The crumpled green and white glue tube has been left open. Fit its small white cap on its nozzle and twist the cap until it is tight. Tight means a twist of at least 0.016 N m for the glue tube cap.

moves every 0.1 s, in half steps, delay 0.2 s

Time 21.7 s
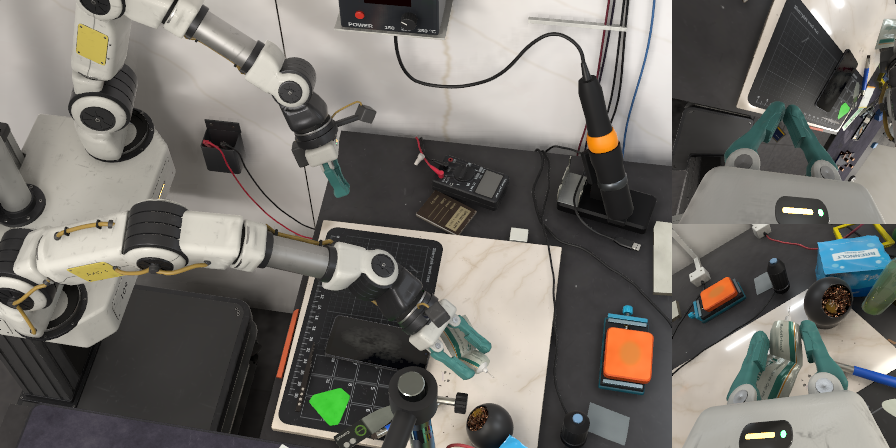C555 R524849426577542451448497415035e413793453 L477841497529585457508453412000e394765545

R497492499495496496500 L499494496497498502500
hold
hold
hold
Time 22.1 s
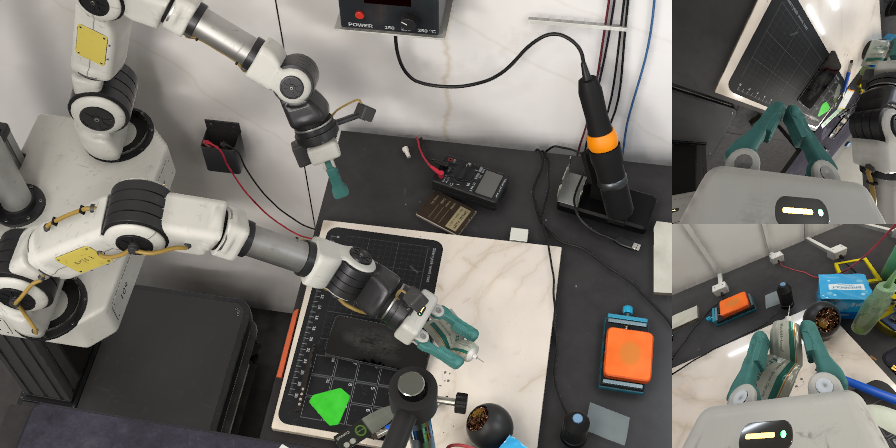C555 R522845426581534453452494413035e411790454 L477839495527585455514450415000e394765545

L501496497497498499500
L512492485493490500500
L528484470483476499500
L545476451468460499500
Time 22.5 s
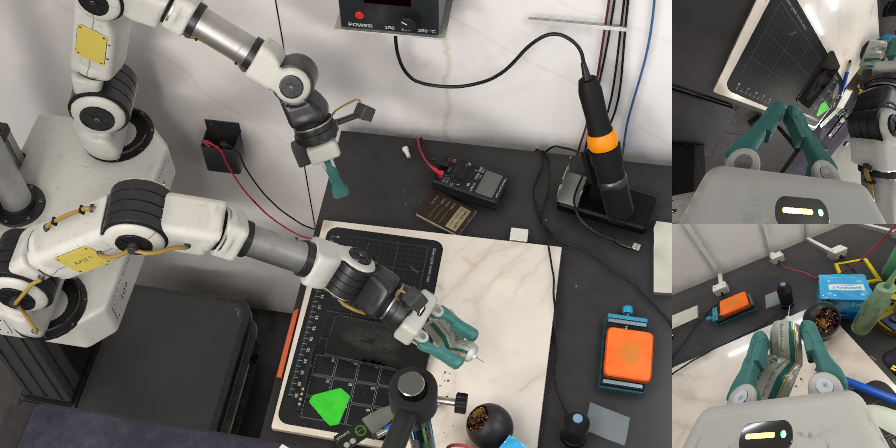C555 R522845426581534453452494413035e411790454 L478838493529584453517448416000e395766544

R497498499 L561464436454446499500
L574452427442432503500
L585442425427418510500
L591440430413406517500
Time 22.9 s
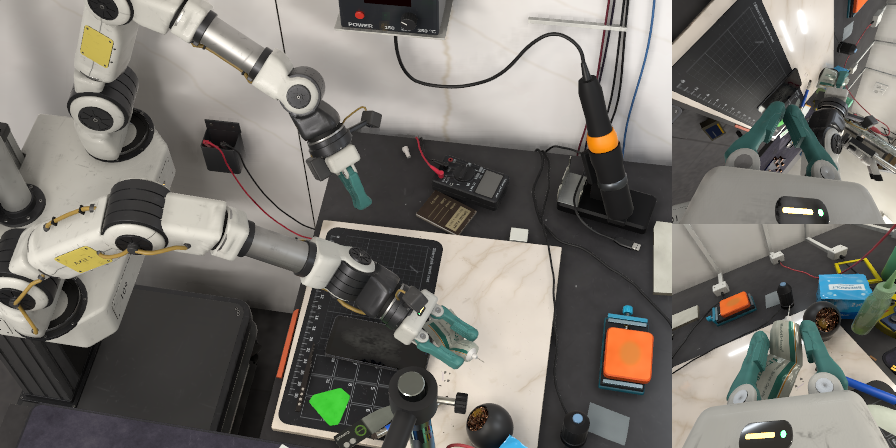C555 R522845426581534453452494413035e411790454 L490832481547569445543428446000e400768542

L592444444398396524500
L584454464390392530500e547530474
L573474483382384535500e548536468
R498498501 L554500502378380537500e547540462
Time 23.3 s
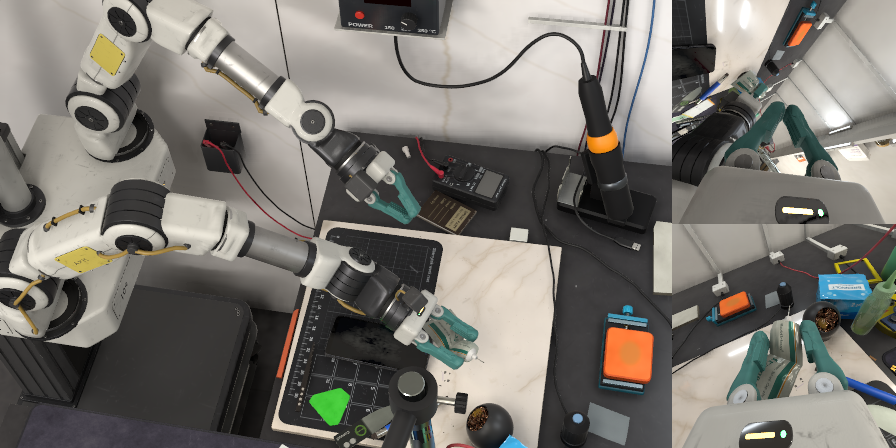C555 R522845426581534453452494413035e411790454 L510822470577543452562432540000e408773536

L533518521385378533500e540542455
L514496543408386513500e522534454
L495466558433394496500e508526454
L478458565447398489500e503524455
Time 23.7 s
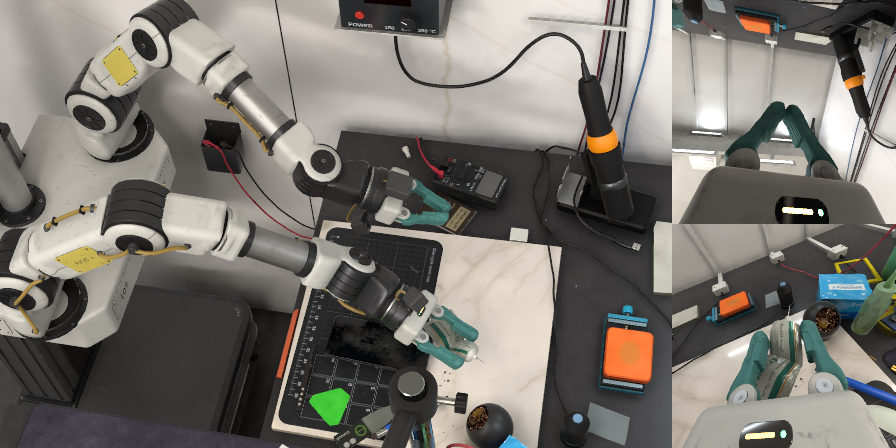C555 R522845426581534453452494413035e411790454 L518822473593537495504503600000e415780528

L486528617464392500500e527542465
L500624685481388522500e559566485
L493674718491388537500e573582502
L465664698497398538500e570584511
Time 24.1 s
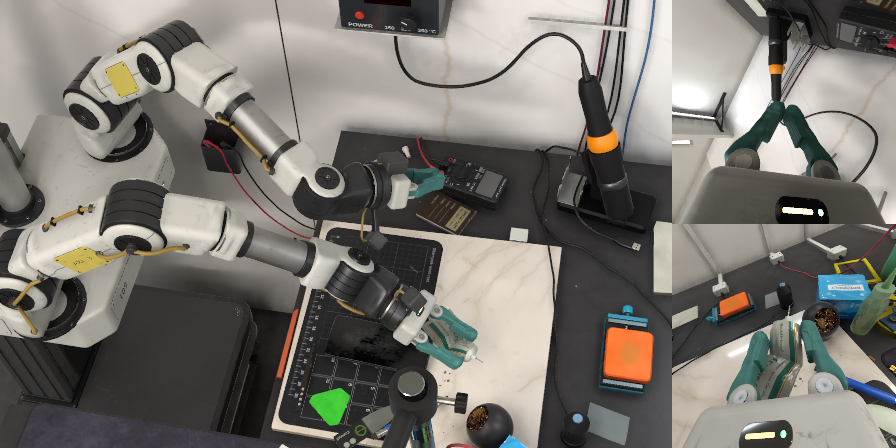C555 R522845426581534453452494413035e411790454 L516828497574544551435526572000e421787523

L443632657500414536500e555574514
L440598616501430531500e543566515
L449568579503448522500e532554512
L464544550503466515500e521538510
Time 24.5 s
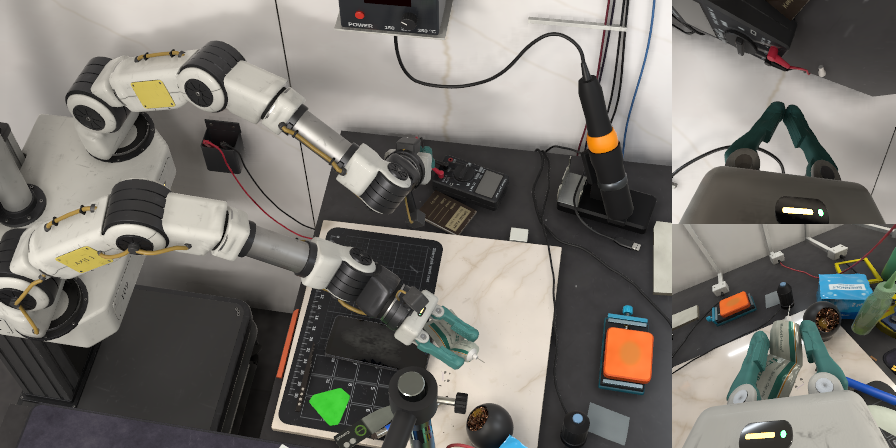C555 R522845426581534453452494413035e411790454 L506859533515557581401505515000e432801526

L479520526500482507500e511520505
hold
hold
hold
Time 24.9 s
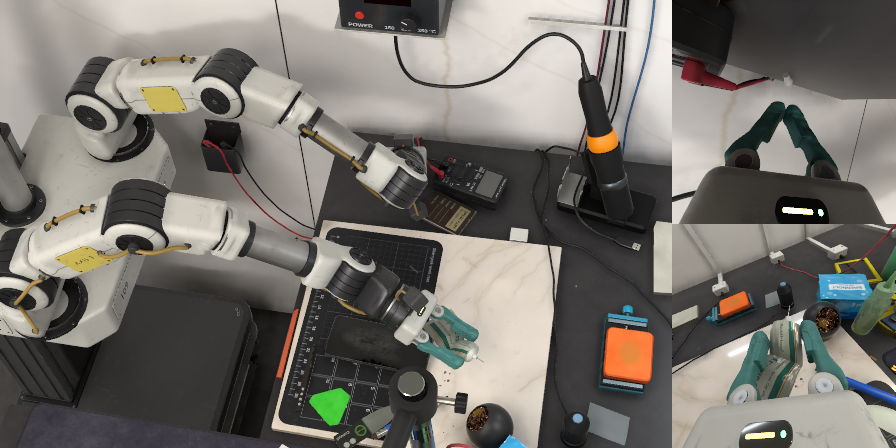C555 R522845426581534453452494413035e411790454 L503863537503557582400501503000e434805527

hold
hold
L498498501500500500530
hold
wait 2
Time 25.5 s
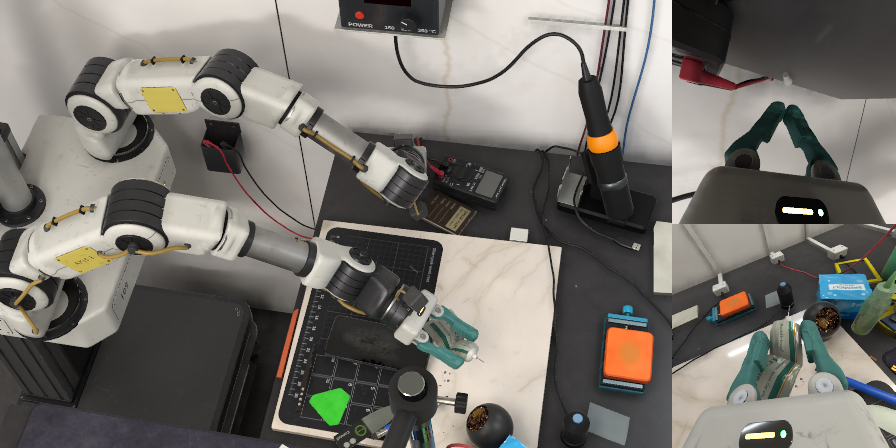C555 R522845426581534453452494413035e411790454 L503863537503557582400500503016e434805527

hold
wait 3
L497510517500494500496
L495520532500488500491
L495526539500486500500
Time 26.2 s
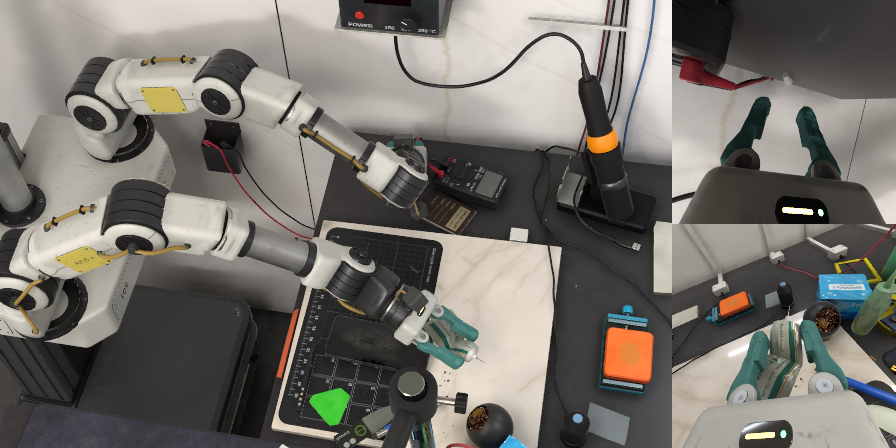C555 R522845426581534453452494413035e411790454 L503863537503557582400500503030e435806527

L495524537500486500500
L495514522
L497502509
L497498502500500500500
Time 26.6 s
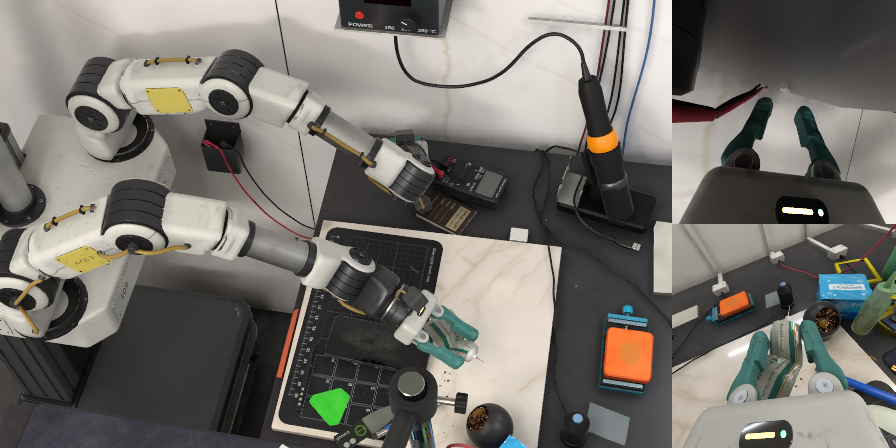C555 R522845426581534453452494413035e411790454 L502869545495557582400500493021e437809530

hold
L498498501
hold
hold
L497500499
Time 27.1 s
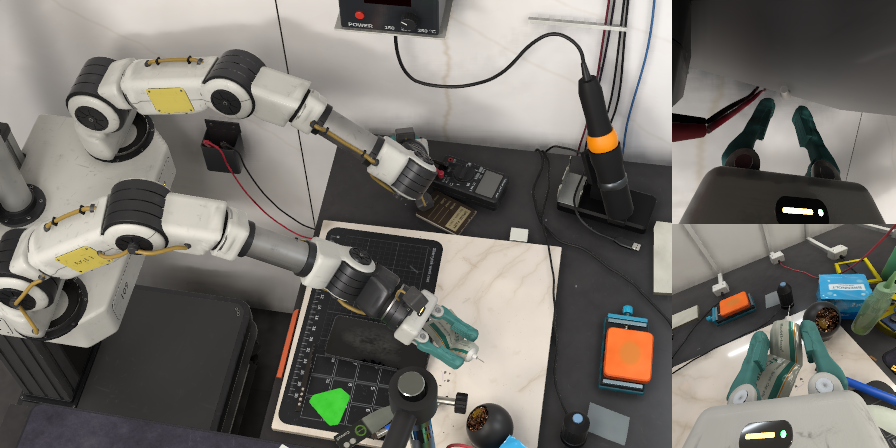C555 R522845426581534453452494413035e411790454 L502869545494557582400500493021e437809530

L498506501
L498510501
L498510501
L497510499
L497510499
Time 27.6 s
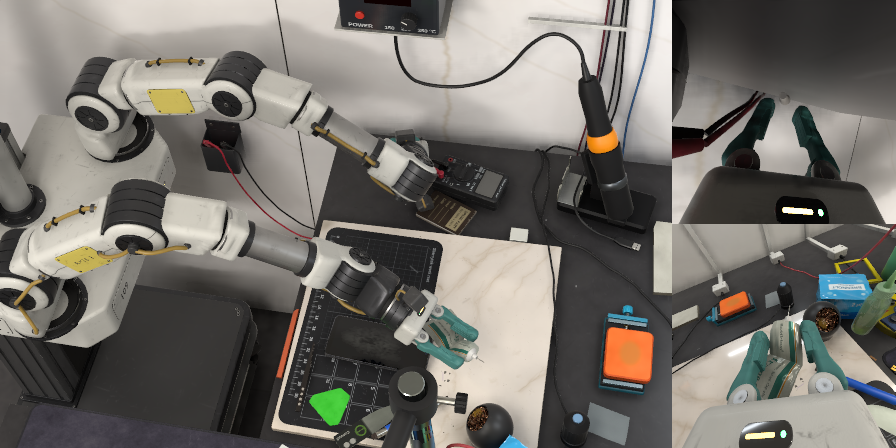C555 R522845426581534453452494413035e411790454 L502871545494557582400500493021e437810530

L498510501
L498510501
L498498501
hold
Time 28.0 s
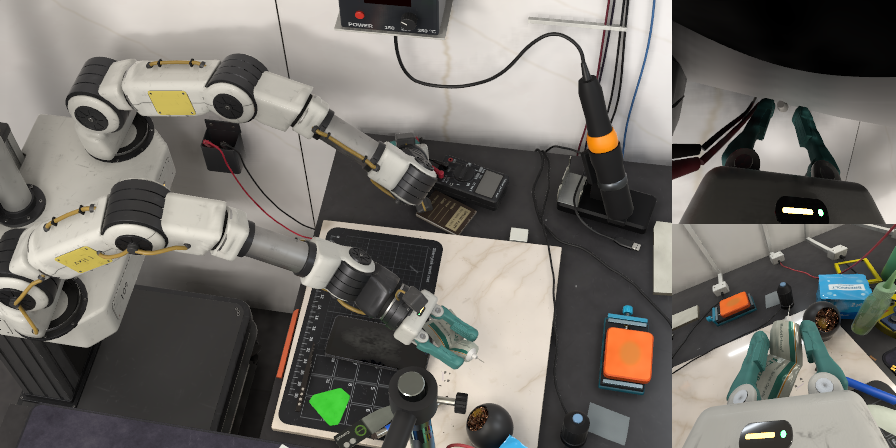C555 R522845426581534453452494413035e411790454 L502872545494557582400500493021e438811530

hold
hold
hold
hold
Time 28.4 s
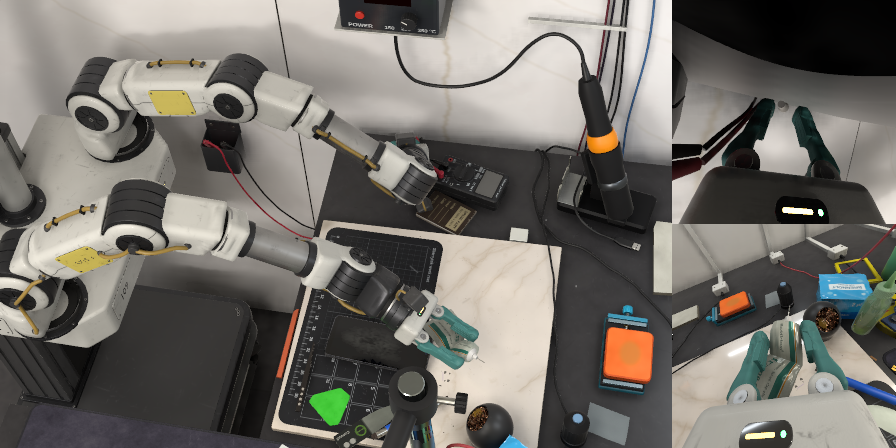C555 R522845426581534453452494413035e411790454 L502872545494557582400500493021e437811530

L498500501500500500495
L498500501500500500490
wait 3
L498500501500500500494
L498500501500500500494
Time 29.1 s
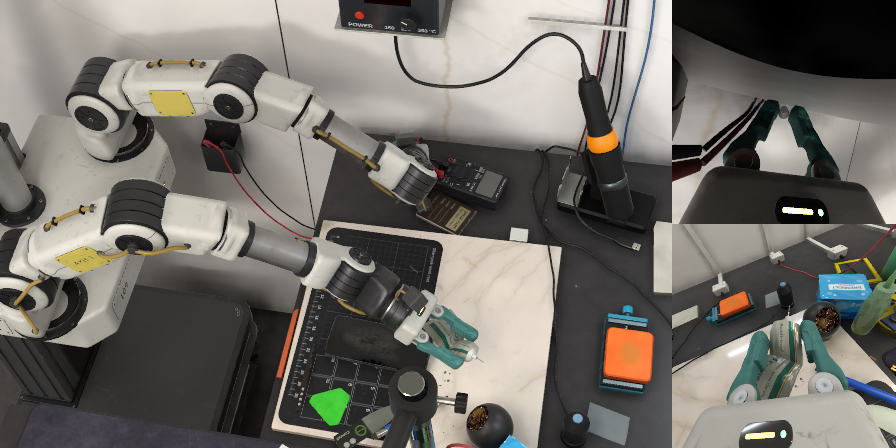C555 R522845426581534453452494413035e411790454 L502872545494557582400500493011e437811530

L497500499500500500495
hold
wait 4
R491494501496496498500 L496490498
R485488503491494494500 L499476491
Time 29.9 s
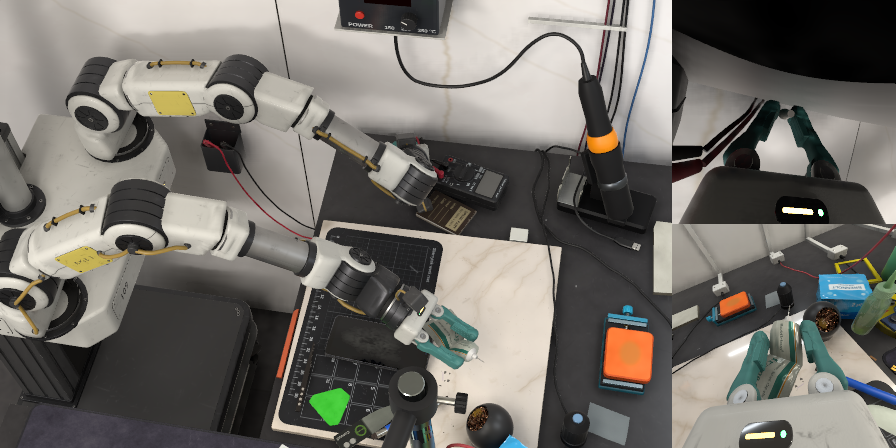C555 R522845426581534453452494413035e411790454 L503872545494557582400500493010e438811530

R477482505487490492500 L507446467501506497500
R474478508483486489500 L519424442504518492500
R471478507482484488500 L540426430509542482500
R472480509481486489500 L559438430513562472500
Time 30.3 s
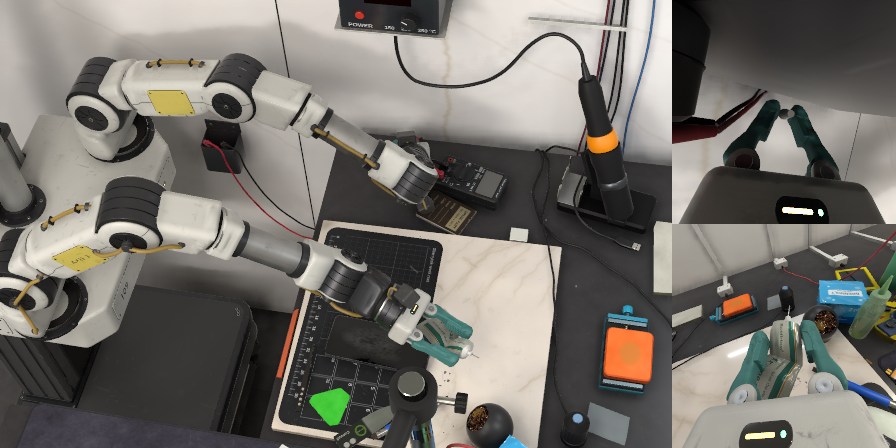C555 R519843427585527455456490411035e407786452 L504865541498557582400501496010e436809527

R471478510481486489500 L561448421513576472500
R471476510481484489500 L553452410512582478500
R469478508482484488500 L543452402514584481500
R472478509482484488500 L538450401518582483500
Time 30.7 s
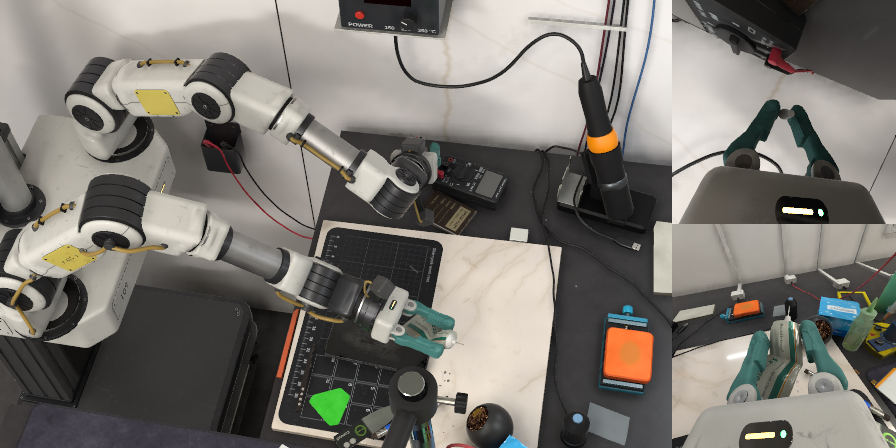C555 R513839429591515462465481408034e403782451 L516853525542547578409515540010e429799522

R472478509482486488500 L533444409526580485500
R472478512481484489500 L529440416537578487500
R471478510481484489500 L519444420543574489500
R471478510482484488500 L507454421544572490500
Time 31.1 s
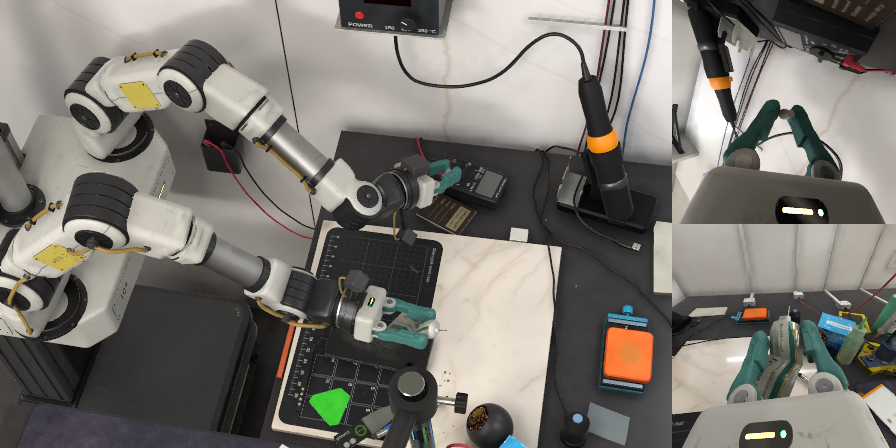C555 R506834431596501473474470408034e399779449 L525840503586527543453509588010e422790520

R471478510482486488500 L491464417546572494500
R471478510481486489500 L479472418550570496500
R471482510481486489500 L474474424556564490500
R471484510482484488500 L473472434559558485500
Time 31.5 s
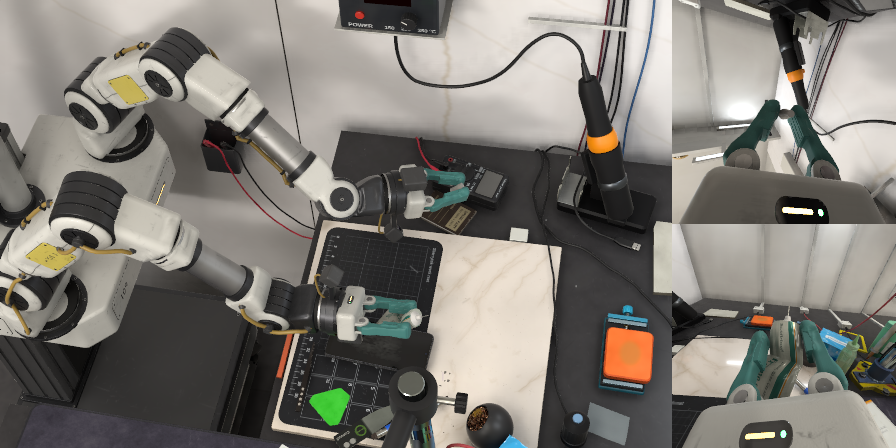C555 R501830433598492483481461410034e396777448 L525833488598516508495483598010e416784521

R472490512481484486500 L472472444562554478500
R472494512480484487500 L469472453563550475500
R470498513481486489500 L464480459563548472500
R470500513482486488500 L460488462565546471500
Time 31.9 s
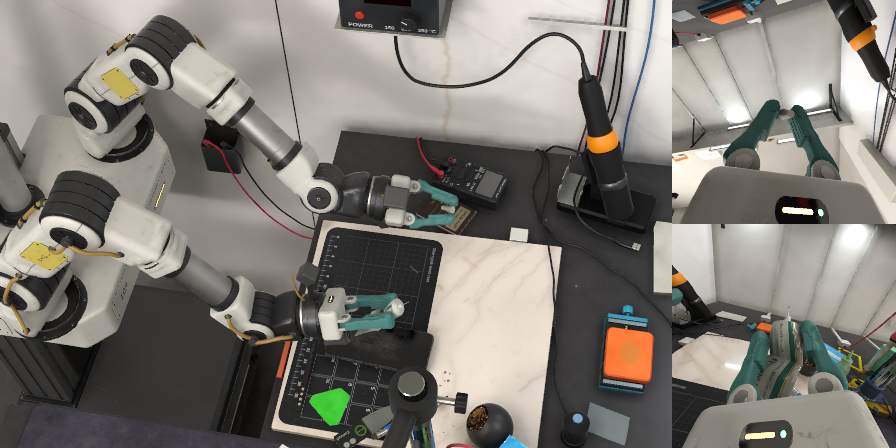C555 R495828435598482495487451414034e395776447 L519828475596509474526442577010e413780523

R470502513482484488500 L455494465564546470500e487488509
R470504513481484489500 L454494466562546466500
R470504513480486487500 L453488469560544460500
R470502513481486486500 L456478474555542452500
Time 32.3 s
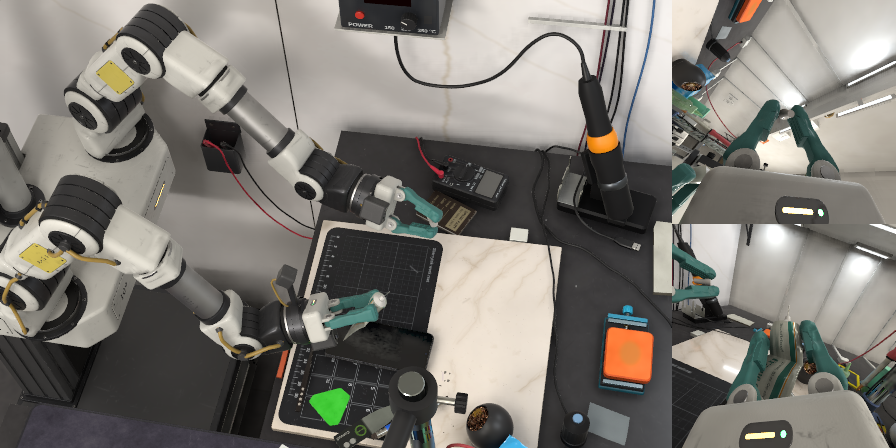C555 R489829438596474509492441420034e395777445 L511825467585508448529410533010e410777526

R471502514482484488500 L457474475550542448500
R468504514481484489500e511508498 L457474478547544445500
R468504514480486487500 L452480482546544446500
R468504514480486487500 L447486485545546444500
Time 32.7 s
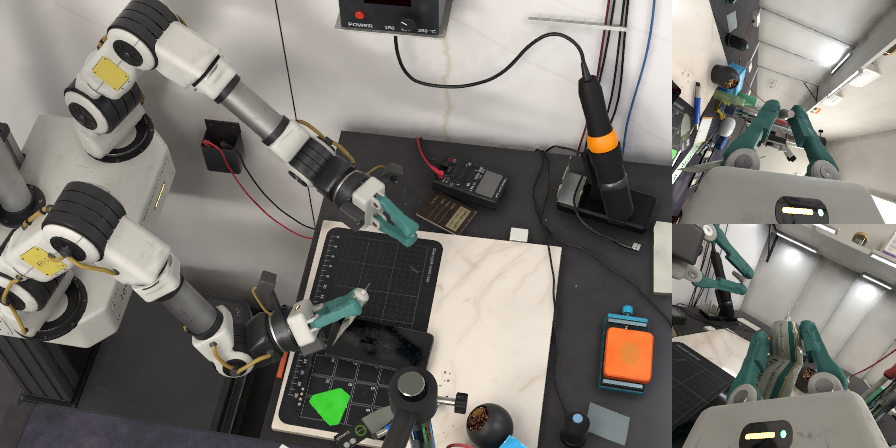C555 R482830441591468525495430428034e397778444 L501820460566506425493401486010e408775528

R470504513481486489500 L445486489539548443500
R470504513482484488500 L445482493533550442500
R469504515482484488500 L448476501526554442500
R472502516480484487500 L451476509519560442500
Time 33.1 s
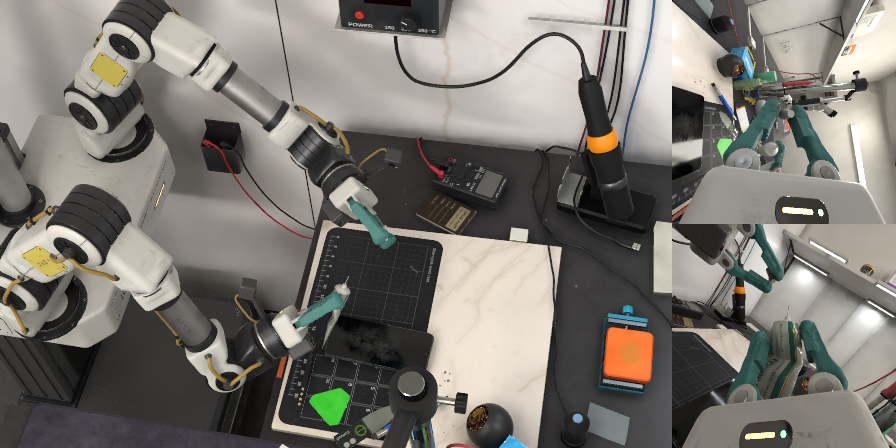C555 R476831443586466537496423437034e398780443 L492818457545508411454417469010e406773530

R478496517482488488500 L447486521519564445500
R484492520487490492500 L443500526520562451500
R493486519492494496500 L450516511516546466500
R501482516 L462526494508528480500
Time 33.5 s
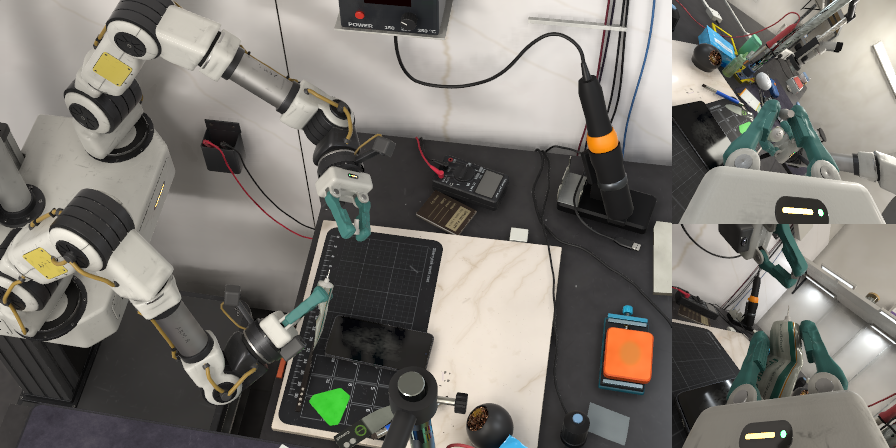C555 R471831447579464549495416446034e398780443 L481814459509511401416447486010e408774532

R505484511 L478526486503514491500
R504490509 L487520487
R502492506 L492512491
L495504496
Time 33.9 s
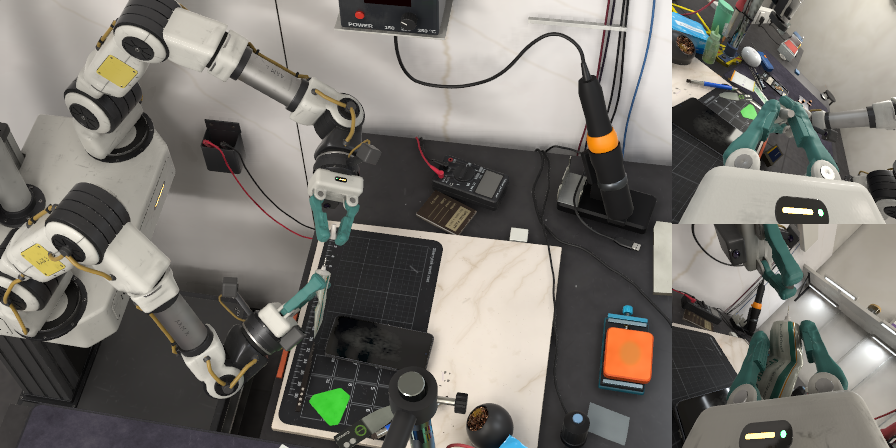C555 R471828450578464552496415448034e397779444 L475819457493517402409459500010e410776530

R499496503 L497502499
L497500499
hold
hold
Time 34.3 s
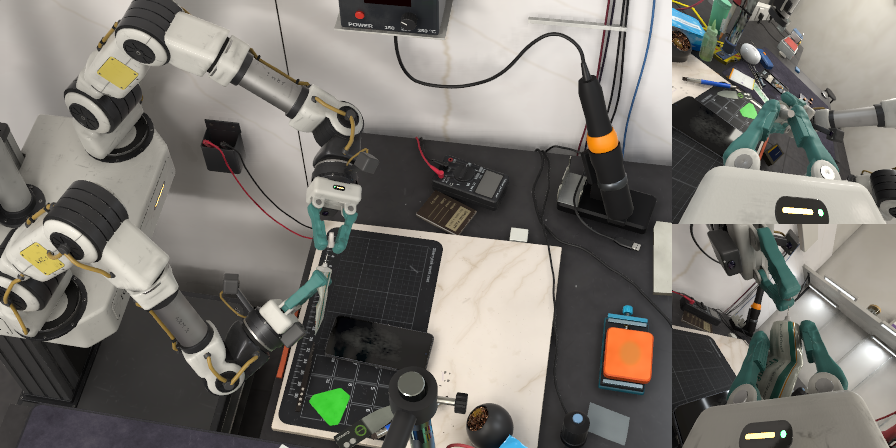C555 R472828450578464552495415448034e397778444 L474820456493517402409460499010e411776529

hold
L498498501498502504500
L497498499495506511500
L495498496493508512500
L494500494493508512500
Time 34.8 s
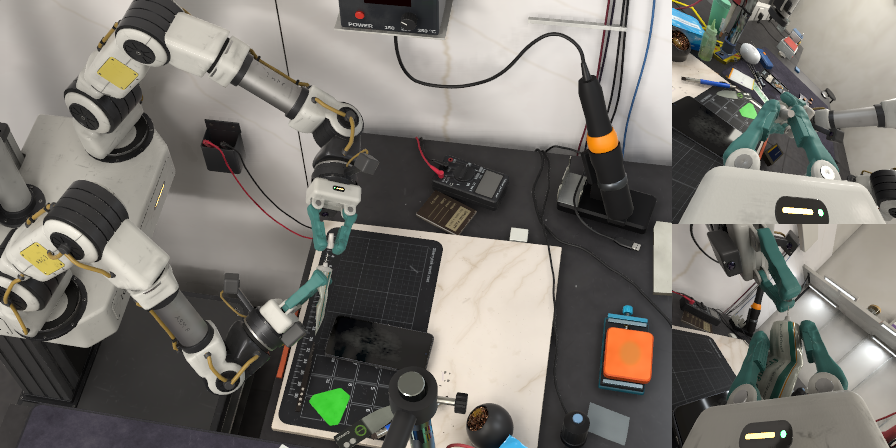C555 R472828450578464552495415448034e397778444 L474820456492516402409458501010e412777529

L496500493494506509500
L497504495
L497504495
L494506494
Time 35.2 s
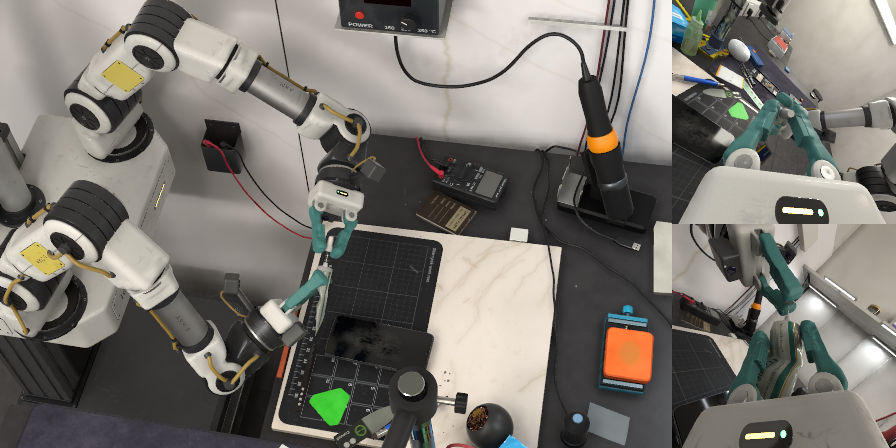C555 R472828450578464552495415448034e397778444 L473821455486511402413451507010e414779528

L494506494
L494508494
L494506494
L495504496
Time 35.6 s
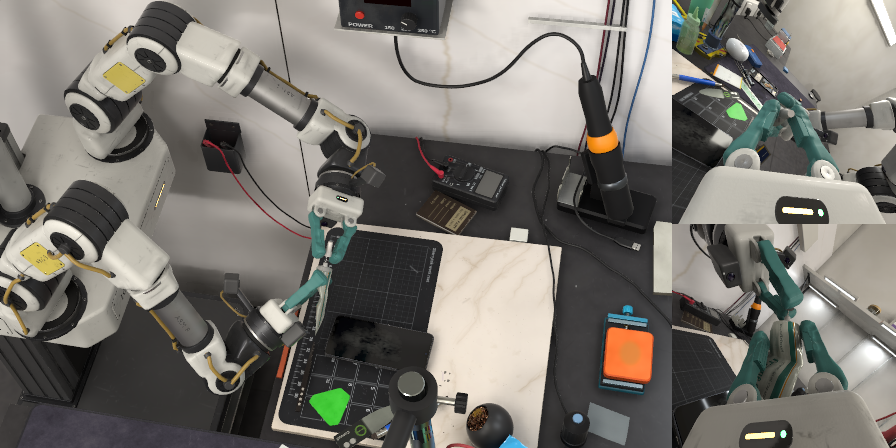C555 R472828450578464552495415448034e397778444 L473823453486511402413451507010e414779528

L496502498
L496502498
L496502498
R498498501 L498498501
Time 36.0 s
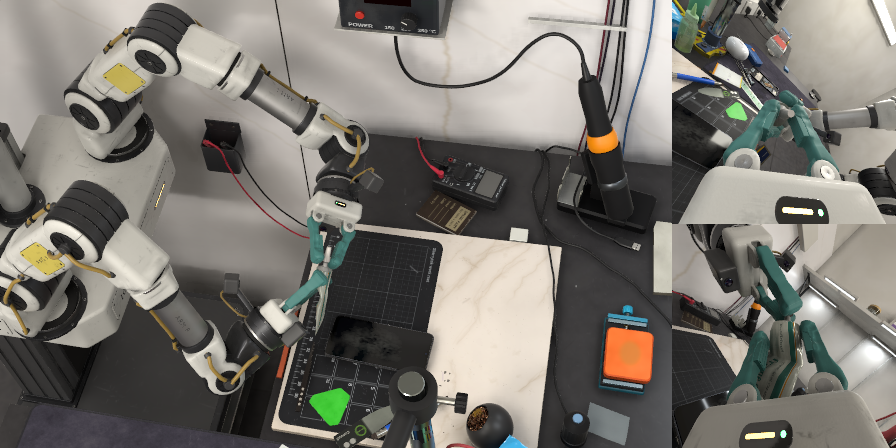C555 R472828450578464552495415448034e397778444 L472823452486511402413451507010e414780527

hold
hold
hold
hold
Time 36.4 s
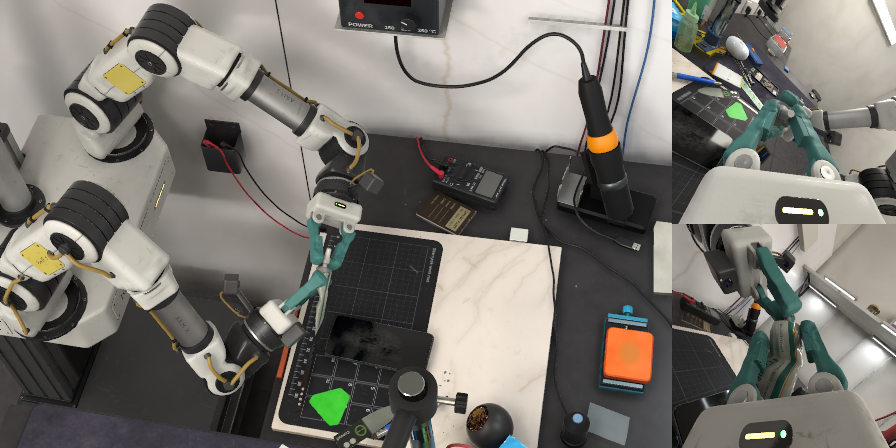C555 R471828450578464552495415448034e397778444 L472824452486511402413451507010e415780527

hold
L498498501500500500514
hold
hold
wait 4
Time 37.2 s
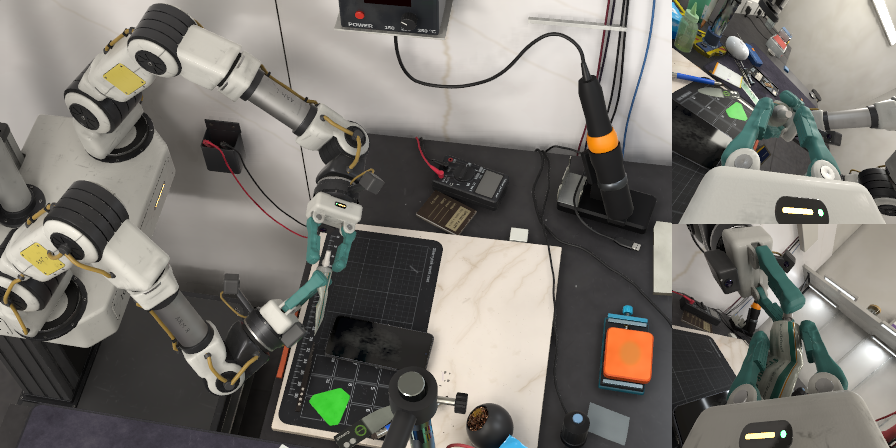C555 R472828450578464552495415448034e397778444 L472824452486511402413451507024e415780527

L498496504511502498500
L497496507524508496500
L498496508544514495500
L500498507562520492500
L499496506567520492500
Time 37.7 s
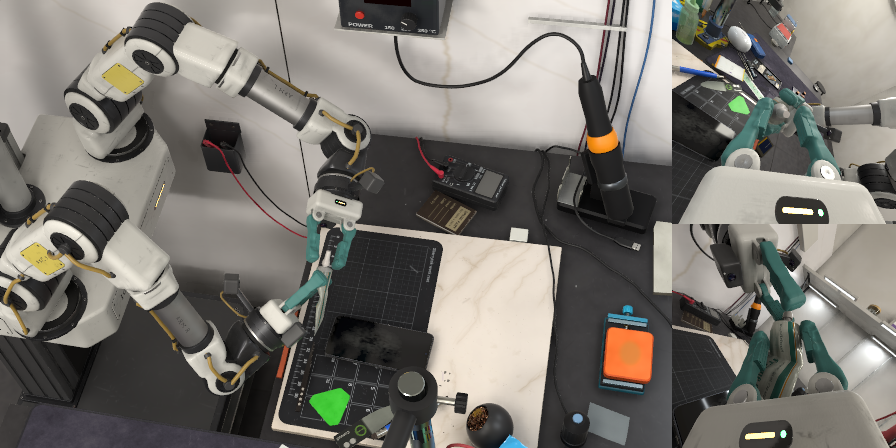C555 R471828450578464552495415448034e397778444 L472823453479533408412452503024e413779527

L498498504559518492500
L499498503546514494500
L498498501531510496500
L497498499518506498500
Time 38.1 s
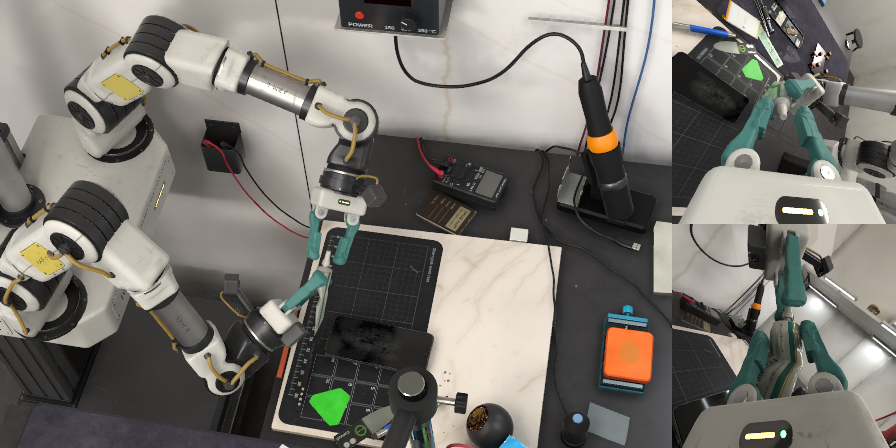C555 R471828450578464552495415448034e397778444 L472823454472564428410456496024e414782521

L497498499509504499500
L498500501504502499500
hold
L497498502502500499500
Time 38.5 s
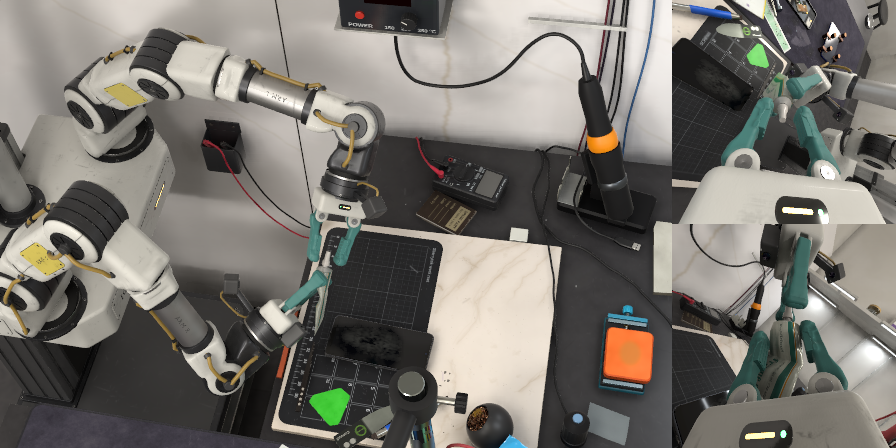C555 R471828450578464552495415448034e397778444 L472823453470571436410457495024e415784519

hold
hold
hold
L498500501
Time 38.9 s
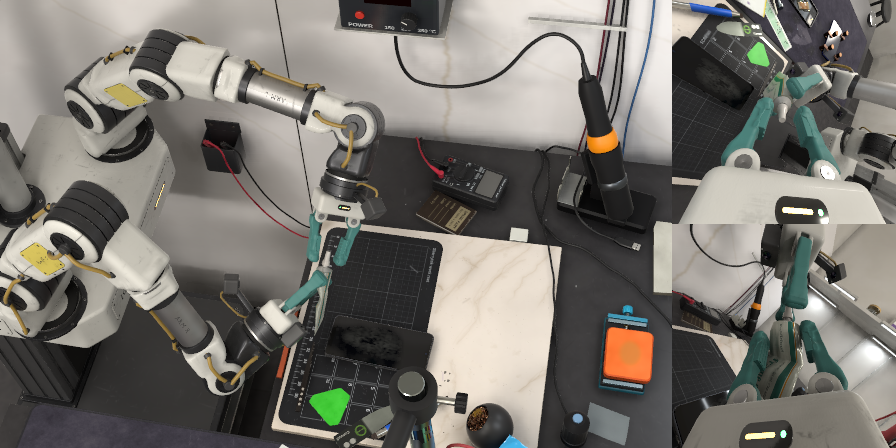C555 R471828450578464552495415448034e397778444 L472823453471571436410458494024e415784519

L500500500500500500476
hold
hold
hold
hold
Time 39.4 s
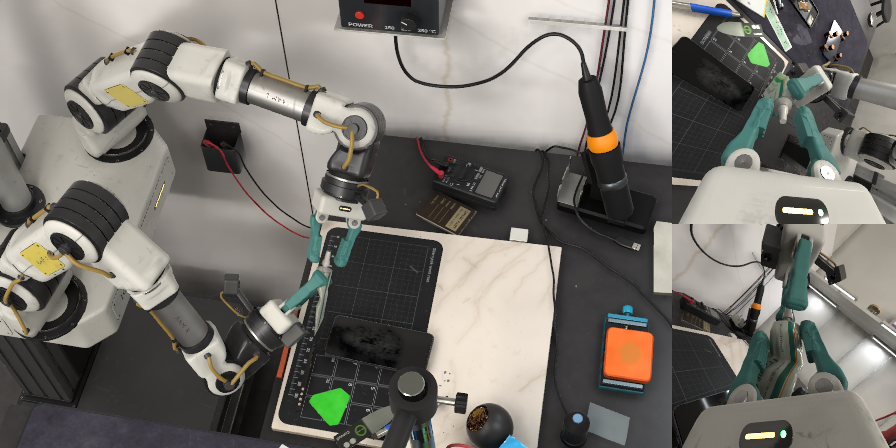C555 R472828450578464552495415448034e397778444 L472823453471571436410458494021e415785519

hold
hold
hold
L497500502486534471500
L497500502471566442500
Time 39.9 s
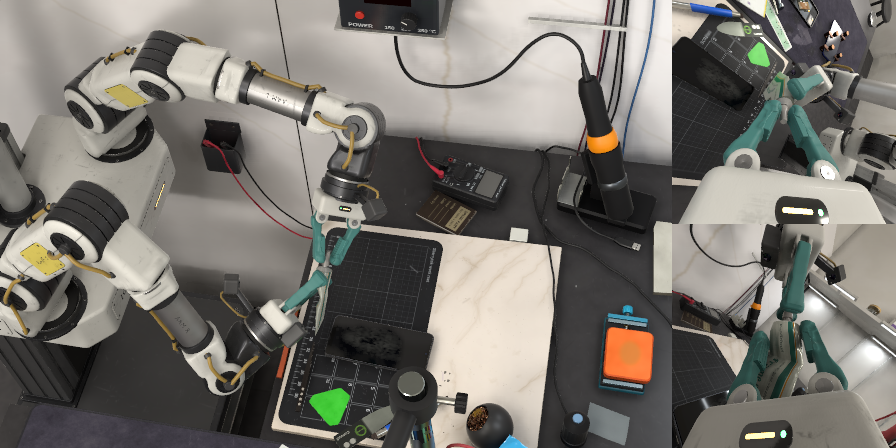C555 R471828450578464552495415448034e397778444 L472823453471571436409459497007e415785519

L498498501464582428500
L498498501464580428500
L498498501463582426500
L498500501466582427500
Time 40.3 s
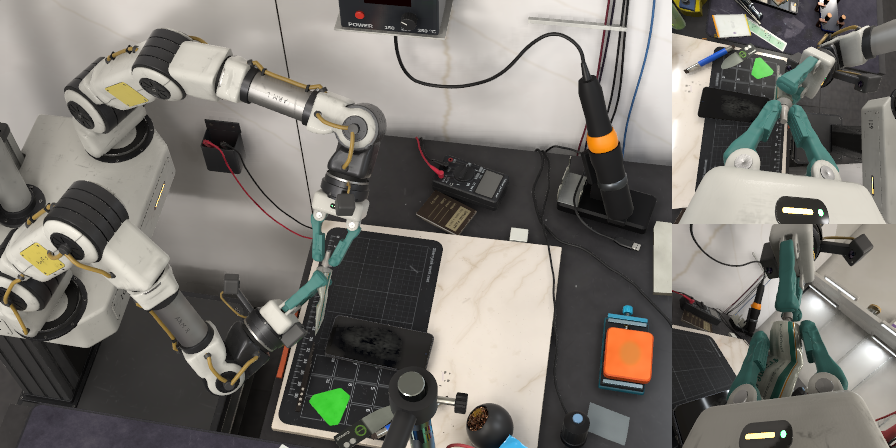C555 R472828450578464551495415448034e397778444 L472823453470571436412506548007e416785520

L498498501466580427500
L498498501463580426500
L498498501464580428500
L498498501463582426500
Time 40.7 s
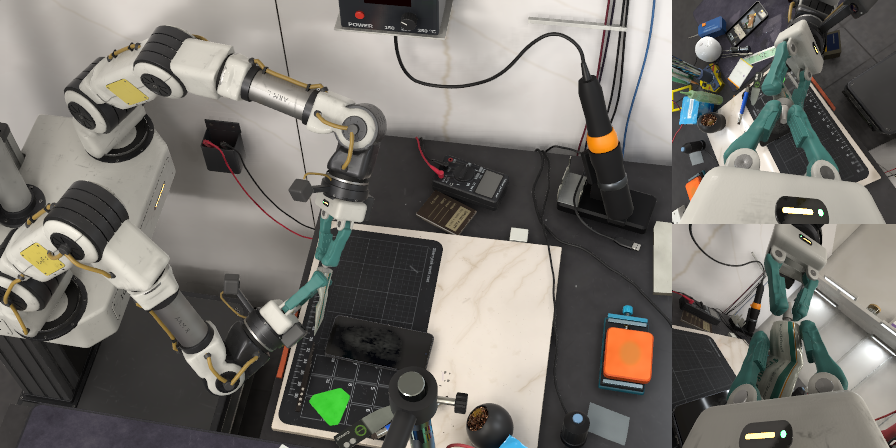C555 R472828450578464551495415448034e397778444 L472824453470571436469556577007e416784521

L498498501464582428500
R498498504 L498498501464580428500
L498498501464580428500
L497498499464580428500
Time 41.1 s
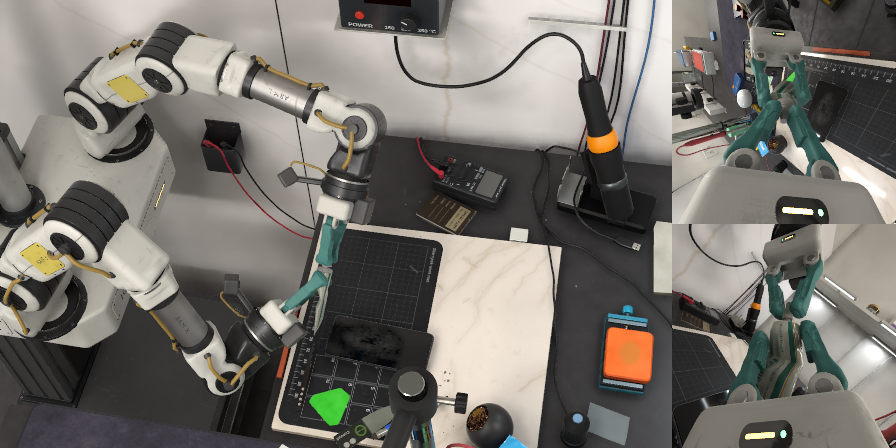C555 R472828450578464551495415447034e397778444 L472824453470571436554568550007e417784522

L497498499463582426500
L497498499463582426500
L497498499464582428500
L497498499468576433514e510504512
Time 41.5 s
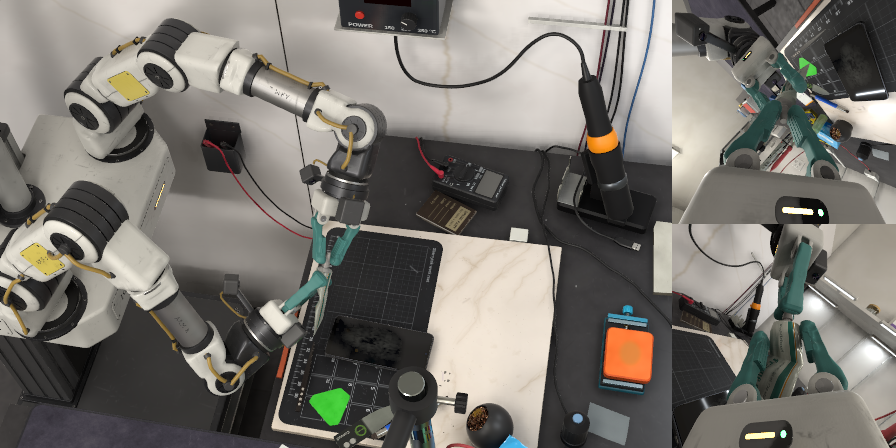C555 R471828450578464551495415447034e397778444 L472824453470571436593537498007e418784524

L497498499479548457511
L497496499491518482500
hold
L499498503502494506500
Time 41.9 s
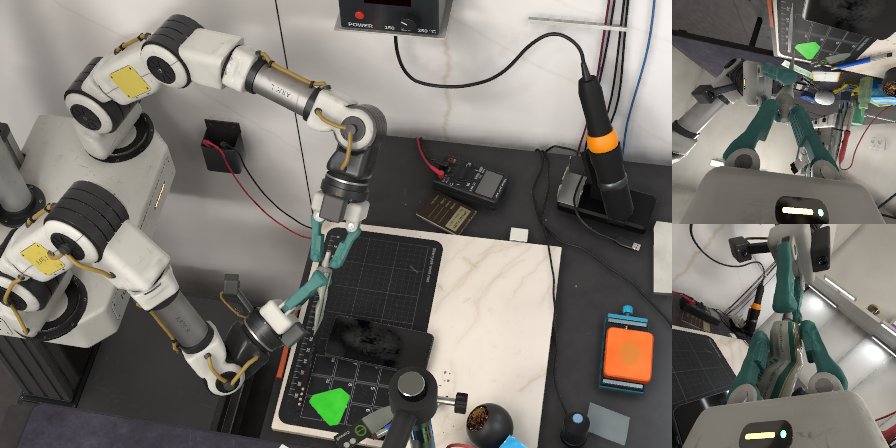C555 R472828450578464552495415448034e397778444 L472824453470571436592502460018e419784526

L499498503513466530500
L498498504528438556500
L497496502534424569500
L498498501536418572500
